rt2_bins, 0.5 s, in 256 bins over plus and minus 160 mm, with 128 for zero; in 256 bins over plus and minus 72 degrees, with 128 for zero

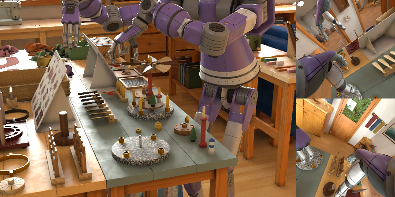R 598 -255 397, 0 0 -100, 71 70 0, 96, tips 15 -12 123, 21 106 124, 4 106 125, -13 107 122. L 458 -133 321, 0 0 -100, -86 51 1, 72, tips 15 -3 124, 24 -88 126, 6 -91 125, -10 -40 66. Base. Camera 1581 1000 701, -70 -63 -32, -67 75 -2

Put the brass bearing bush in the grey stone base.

0 128 128 128 128 128 128 0 128 128 128 128 128 128 128 128 128 128 128 128 109 144 25 128 128 128 133 128 121 128 128 134 128 128 136 128 128 128 128 128 128 128
